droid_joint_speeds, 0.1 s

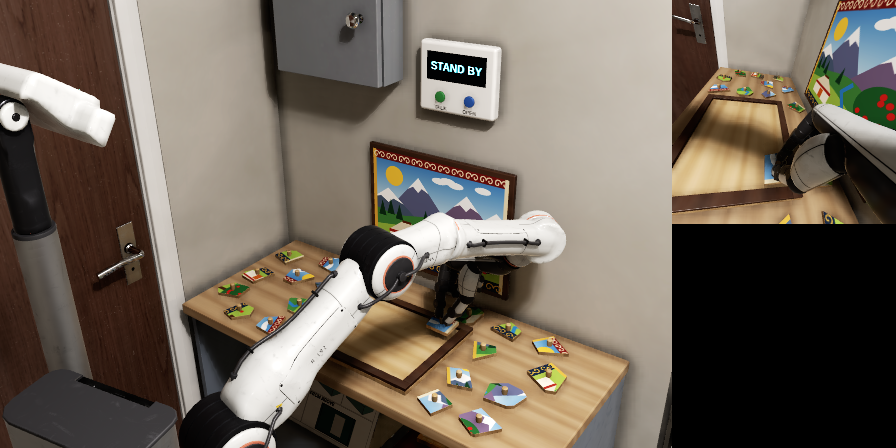R joints 25 50 58 11 104 -113, 689 -111 59, -27 27 -93, 59 80 6, 0, tips 22 50 177, 23 78 179, 9 64 92, -14 60 82, -30 58 74. Torso joints 435. Base. Camera -583 -567 952, 78 44 -45, 47 -88 -5

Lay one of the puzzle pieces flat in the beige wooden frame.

[0.00, 0.03, -0.02, 0.00, -0.01, 0.00, 1.00, 0.000, 0.000, 0.000, 0.000, 0.000, 0.000, 0.000, 0.000, 0.000, 0.000, 0.000, 0.000, 0.000, 0.000, 0.000, 0.000, 0.000, 0.000, 0.00]
